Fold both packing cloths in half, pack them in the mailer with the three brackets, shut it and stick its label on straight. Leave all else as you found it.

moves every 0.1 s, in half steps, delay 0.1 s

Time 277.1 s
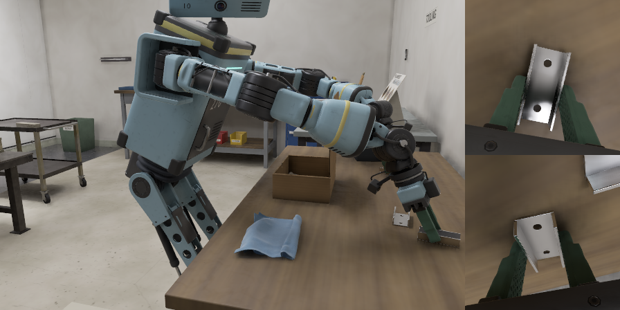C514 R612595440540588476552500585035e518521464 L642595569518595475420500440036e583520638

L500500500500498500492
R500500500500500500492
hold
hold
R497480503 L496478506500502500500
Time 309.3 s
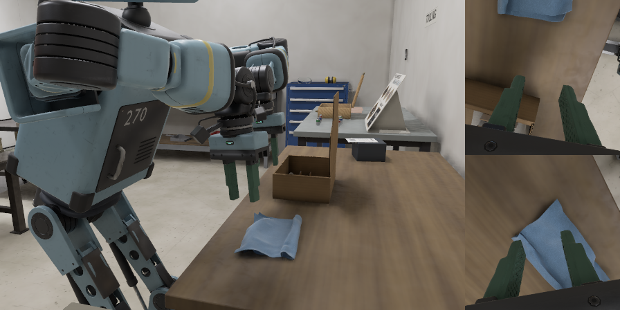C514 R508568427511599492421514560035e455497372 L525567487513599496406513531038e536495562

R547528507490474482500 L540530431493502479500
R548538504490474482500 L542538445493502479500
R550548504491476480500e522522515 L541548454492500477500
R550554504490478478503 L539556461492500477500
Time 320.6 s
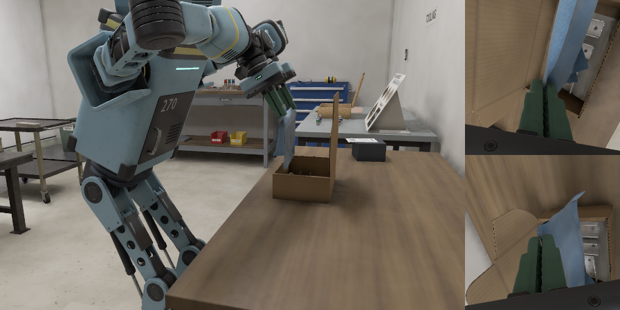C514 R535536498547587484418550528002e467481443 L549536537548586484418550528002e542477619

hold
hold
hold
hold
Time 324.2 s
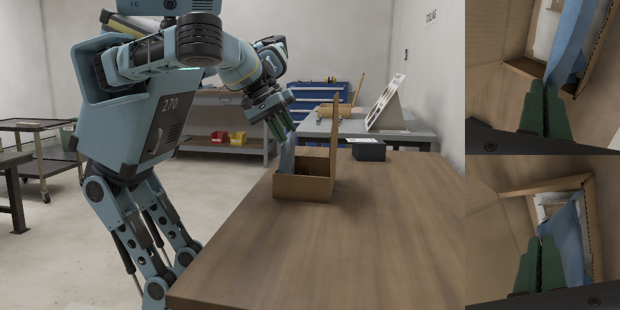C514 R539557519547587484418550527002e485490458 L552557557548587484418550527002e546488637

R498516501 L498516501
R502518499 L502518499
R506516498 L506518498
R506516498 L506516498
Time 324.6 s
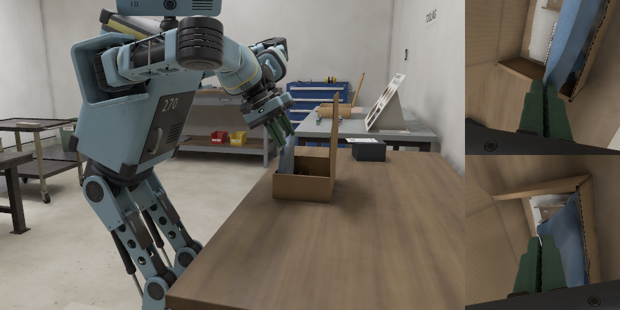C514 R539560519547587484418550527002e486492458 L552560557548587484418550527002e547490637

R504518499e504502505 L504516499
R500518500e504502505 L500518500
R496516501 L498518501
R494516502 L496516501
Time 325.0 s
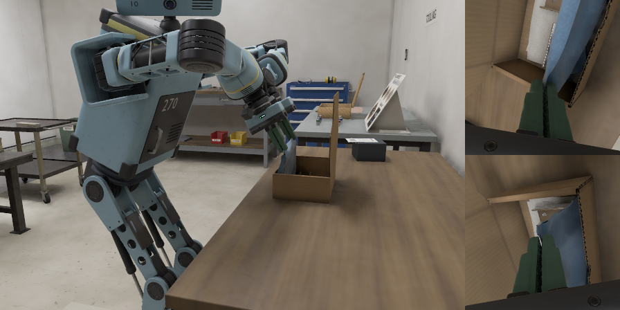C514 R540564518548587484418550527002e487493459 L553564557548586484418550527002e547492636

R496510501 L497508499
L499504498
L500502500
hold
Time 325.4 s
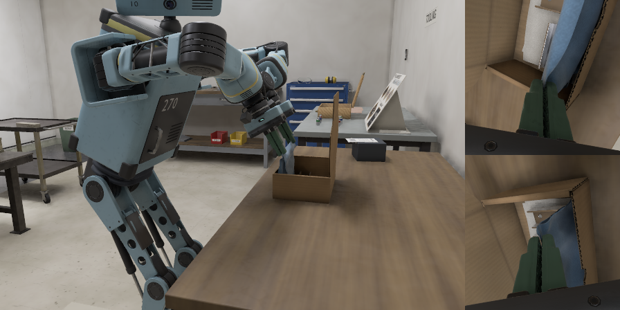C514 R539566519547587484418550527002e487495459 L552566557548586484418550527002e547494635

hold
hold
hold
hold
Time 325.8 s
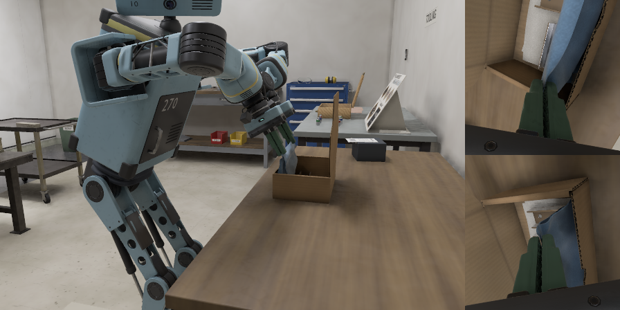C514 R539566519547587484418550527002e487495459 L552566557548587484418550527002e547494635

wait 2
R505504496 L506504498
R513510493 L512510498
R518518492 L518516496500502500500
R521520493 L521518493
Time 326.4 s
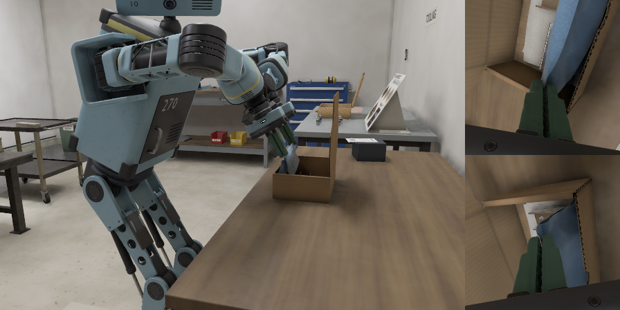C514 R541568518547587484418550527002e487495459 L554568556548587484418550527002e547495635

R523520492 L523520492
R525518491 L523518492
R525520491 L523520492
R525520491 L525520491
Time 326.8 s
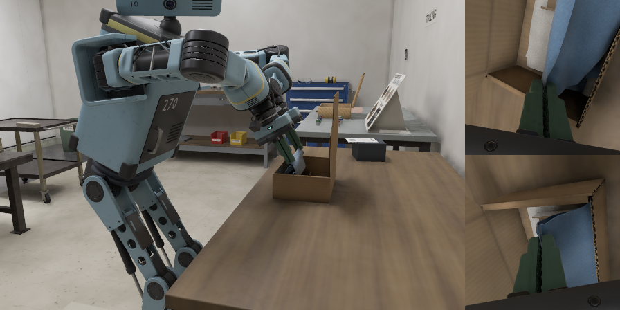C514 R546572516547587484418550527002e488498459 L559572555547587484418550528002e548497635

R525520491 L525522493
R525520491 L523520492
R525522493 L523522492
R525522493 L523522494
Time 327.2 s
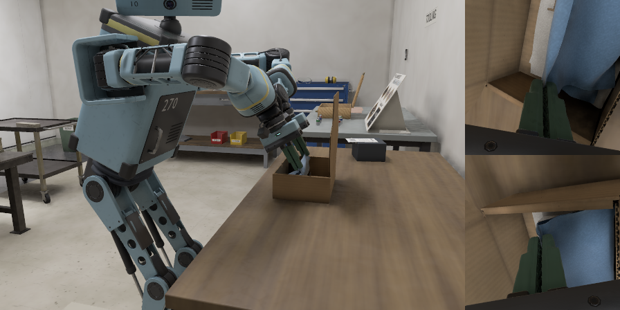C514 R551577514547587484418550527002e489501460 L564577553547587484418550528002e548501633

R523522492 L523524494
R523522492 L521524493e500508489
R523522492 L520522491
R523522494 L523520492
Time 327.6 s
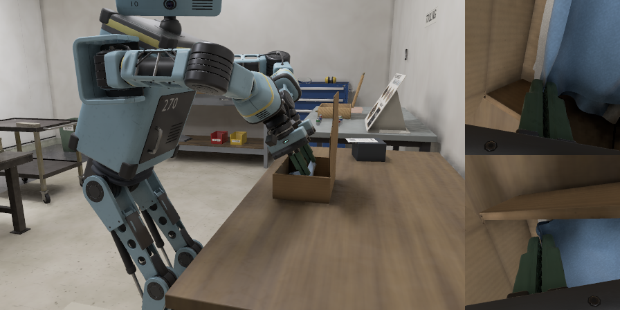C514 R556582512547587484418550527002e490505462 L569582551547587484418550528002e548503631

R523520494e508506512 L523522494
R521518493 L521522495
R517516494 L517518494
R509512497 L511512496
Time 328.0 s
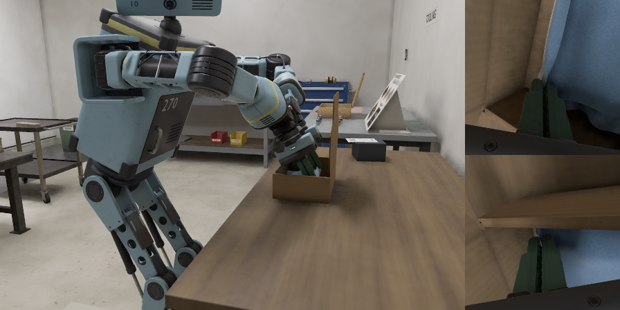C514 R561586511547587484418550527002e491507464 L574586550547587484418550528002e548506629

R506506498 L506506498
hold
hold
hold
R504500501 L506500498
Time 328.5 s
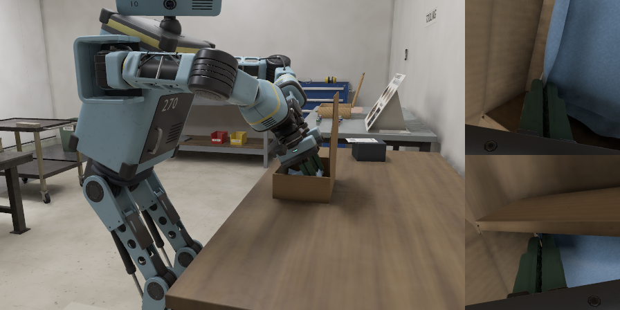C514 R562587511547587484418550527002e492508464 L575588549547586484418550528002e548507628

R510500499497500499500 L511500496499500498500
R511502496 L513502495
R511502496499500498500 L511502496499500498500
hold
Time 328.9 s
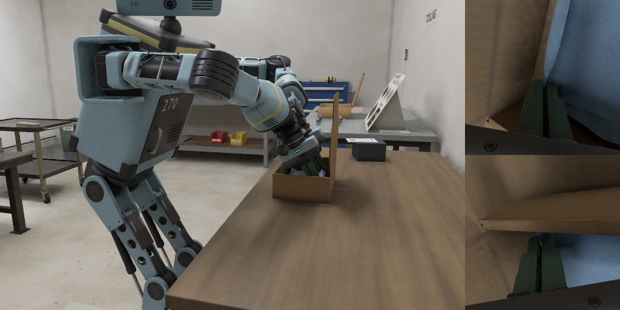C514 R564587510548586483418551527002e492508465 L577588549548586484418551528002e548508628

hold
R500500500 L502500499
hold
R500500500500500500514 L500500500500498500514
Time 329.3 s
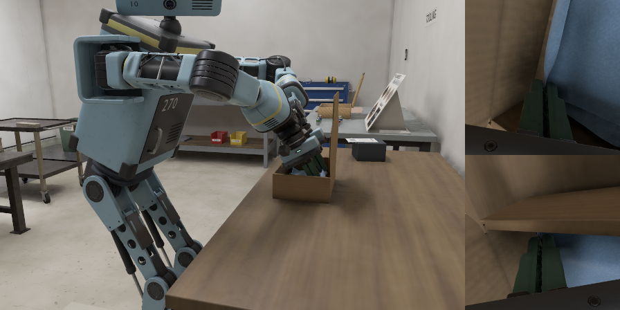C514 R564587510548586483418551527002e493508465 L577588548549586483419551528002e548508627

R500500500500500500513 L500500500500500500512
L500500500500500500500
hold
hold
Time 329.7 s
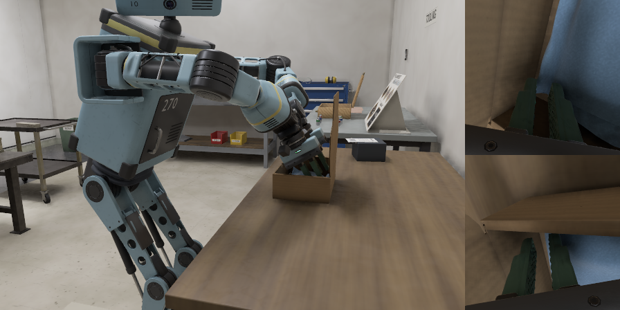C514 R564587510548586483418551527015e493509465 L577588548549586484419551527014e548508627

hold
R494486502 L492486501
R487472505501500502500 L484470503501500502500
R479456505501500504500 L479454507501500504500
R473450507502500506500 L476446510502500506500
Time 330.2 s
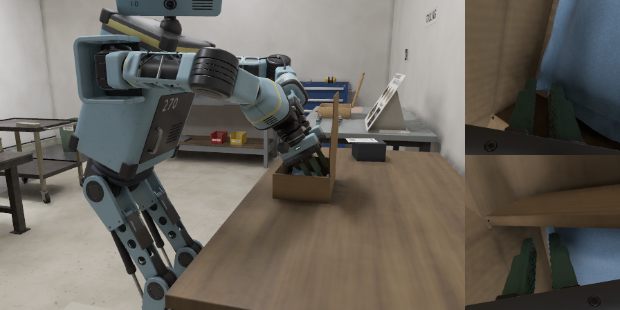C514 R563584510548586484418551527015e492507464 L576585549548586484418551527014e548506628

R470442506502500506500 L474442511502500506500e499458515
R470444504503500508505 L475442513503500508503e498458518
R475442500503500509500 L477440514503500509500e496460520
R481442494504500511506 L484440516504500511507e495462517
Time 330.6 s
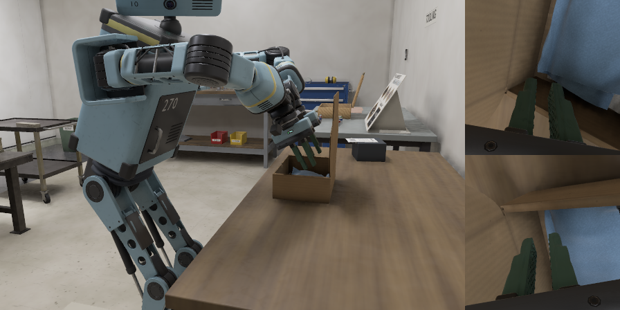C514 R557573512544588485416547528016e489500461 L570573551544588485416547528015e548498632

R483444487505500513500 L490442520505500513500
R483446483503502516500e483464487 L495444523505500515500
R488458483503502514500e487468492 L502456523505500513500
R493470487503500508500 L504470518503500508500
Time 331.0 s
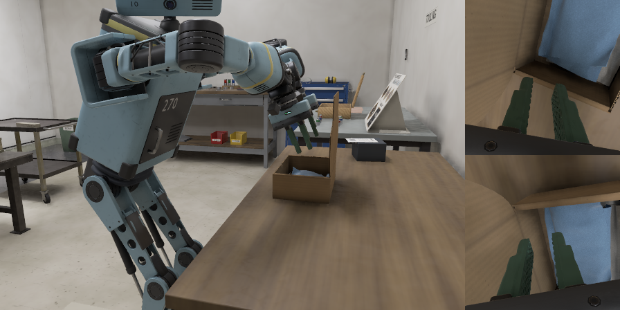C514 R553560509536593488412538529022e486492458 L568560556536593488412538530022e547490637

R497486492501500504500 L501486510501500504500
R499496496501500502505 L501494502501500502505
hold
L500500500500500500497
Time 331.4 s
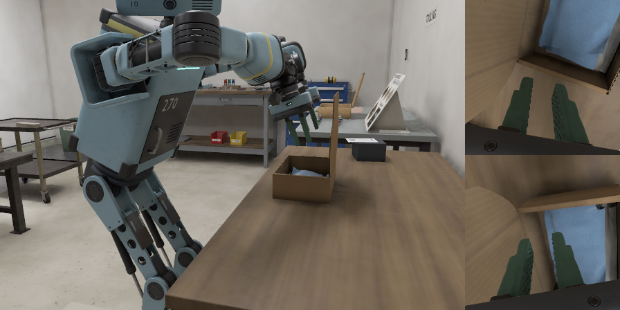C514 R552556508532594489411534530024e484489457 L568556558532594489411534530027e546488639

R500500500500500500497
hold
hold
R497494492504500501500 L502496506497500503500
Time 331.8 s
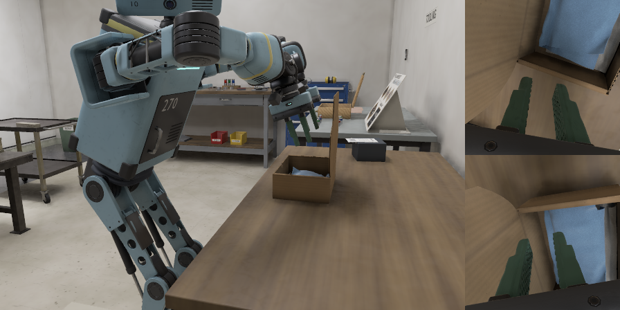C514 R552556508532594489411534530024e484489457 L568556558532594489411534530024e546488640

R497486486511498502500 L505488515494500506500
R495478480518496502500 L510482524493502511500
R494476477522496503500 L512478530492504513500
R497476473525498504500 L514476529491504516500
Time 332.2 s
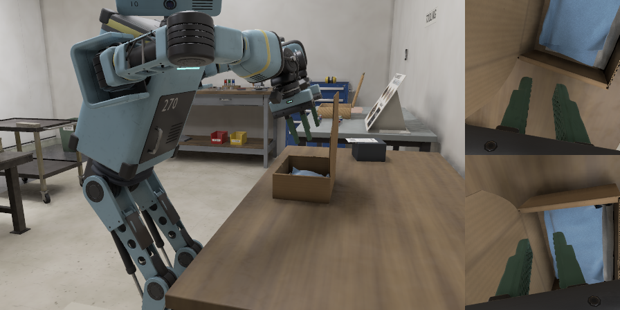C514 R551554505531595497410531531024e480490453 L570553561528595486410531529024e545489644

R502476474525498504505 L517478526489502517505
R503478473525496504500 L520480521489502517500
R503480473525496504500 L521484518491502516500
R505484473525496504497 L522484515490504514497
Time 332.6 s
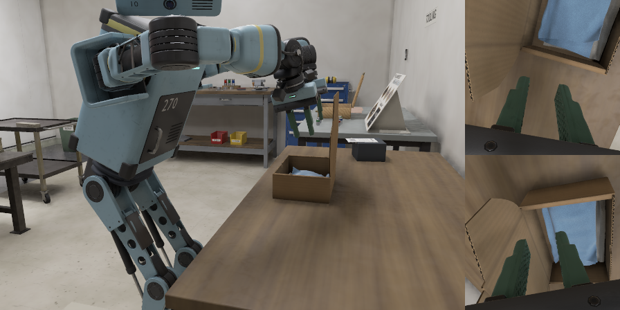C514 R551548499528595515409522534029e473493446 L573549567516596478407522529029e544490653

R508486474524496502500 L524486515490504514500
R514490474524498502500 L527486510491502516500
R520492472523498505500 L531488504491502516500
R527494469523496505500 L539488497490502514500
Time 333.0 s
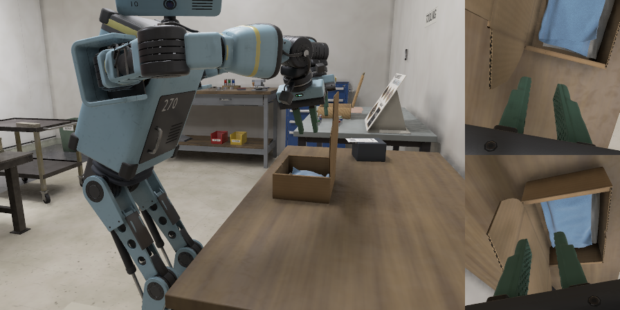C514 R553545494526591533407514535026e469497443 L578545569504596471406514530026e544493655

R535492467522496503500 L547488494490504514500
R536494469522496503500e522514514 L549490494490504514500
R534496475522498503500 L545494495490502514500
R526504491520498504500 L529504492493502511500
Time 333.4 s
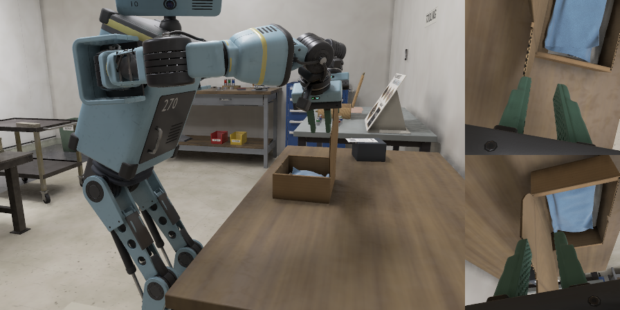C514 R559544487522585549406505534026e472501444 L588543568493593464405505532026e545495650

R517514507516498503503 L512518487494502508503
R514530521 L500534483
R512540530502500499494 L496546482498500501496
R510536528 L494540483500500500500
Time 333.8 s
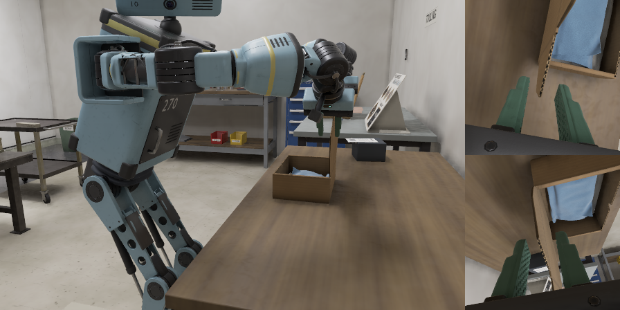C514 R564547487520579558405500533029e476505447 L592546566486591460406500533029e547499644

R506524517 L495526487
R503510508 L497512492
R501504502
hold
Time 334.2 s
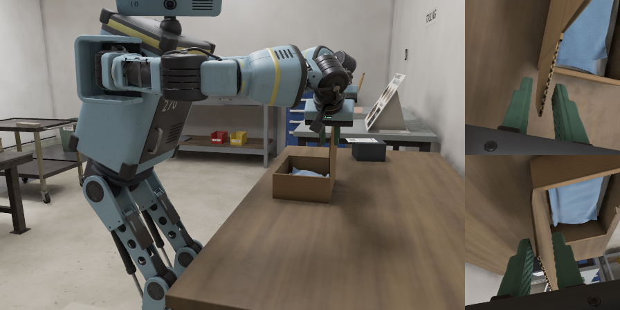C514 R565552491520579558405500533022e478508449 L591552563486591460406500533022e547502643

hold
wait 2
R500500500500500500493 L500500500500500500493
hold
R500500500500500500494 L500500500500500500493
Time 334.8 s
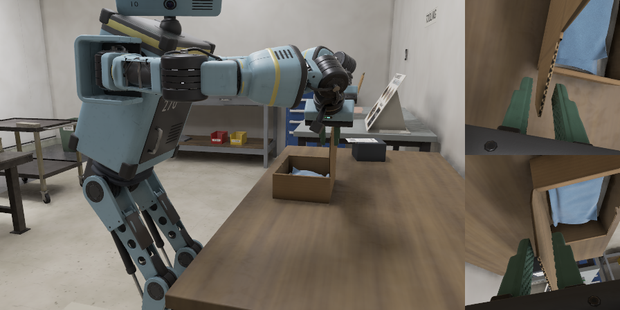C514 R565552491520579558405500533015e478508449 L591553563486591460406500533017e547502643

hold
R500500500500500500497 L500500500500500500497
hold
R500500500500500500497 L500500500500500500497
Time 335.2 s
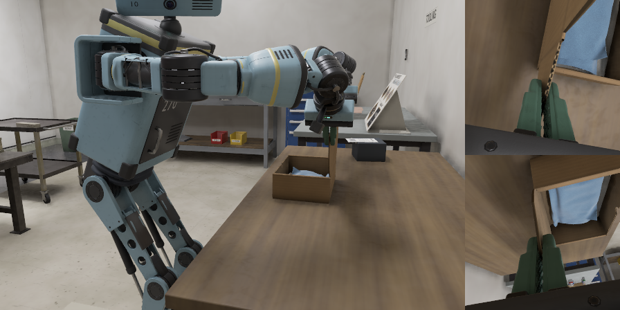C514 R565552491520579558405500533003e478508449 L591553563486591460406500533004e547502643

hold
hold
R498500501500500500504
hold
L500500500500500500504
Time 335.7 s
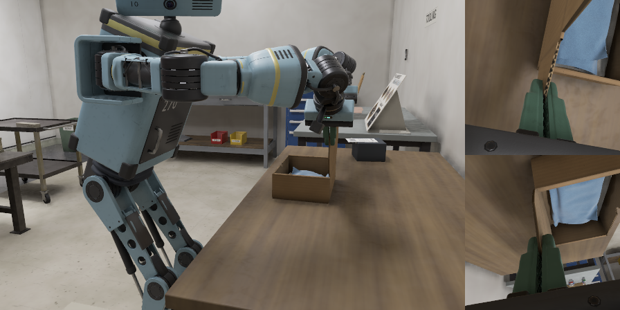C514 R565552491520579558406500533002e478508449 L591553563486591460406500533002e547502643

hold
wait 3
R498500501500504500500 L498500501500494500500e499490504
R496500501500510500500 L496500501500490500500
R494500502500516500500 L494500500500486500500
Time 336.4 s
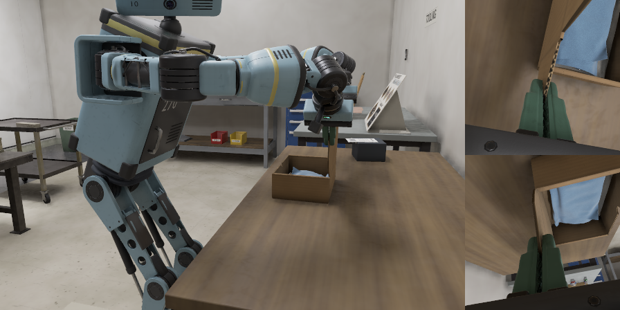C514 R565552491522579558406500535002e477508448 L590553563487591460405500531002e547502643

R492502503500518500500 L494500500499482498500
R492502503500520500500e479488482 L493500498499480498500
R492502503500520500500 L493500498500480500500
R492502503500520500500 L493500498498480501500
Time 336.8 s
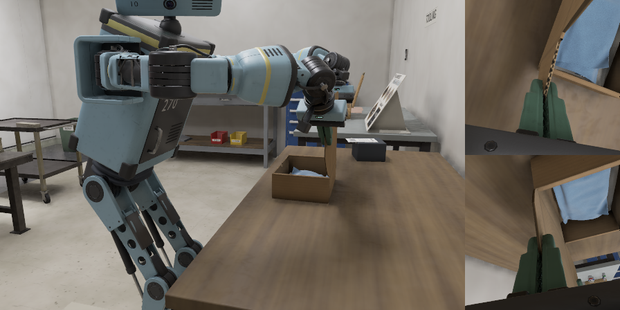C514 R564553492530579554412501548002e473507445 L589553563494591458402501518002e546500648

R493502505500520500500 L494500500498480501500
R493502505500520500500 L494500500500478500500
R492502507500520500500 L494500500499478498500
R492502507500520500500 L494500500500480500500
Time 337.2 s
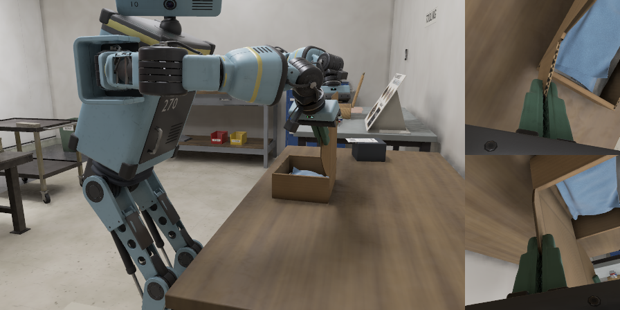C514 R562553493539578548420502561002e468505442 L588553563501590457400502502002e546499651

R494502506500520500500 L493500498500480500500
R494502506500520500500 L493500498500478500500
R494502508500520500500 L493500498499478498500
R494502508500518500500 L493500498499480498500
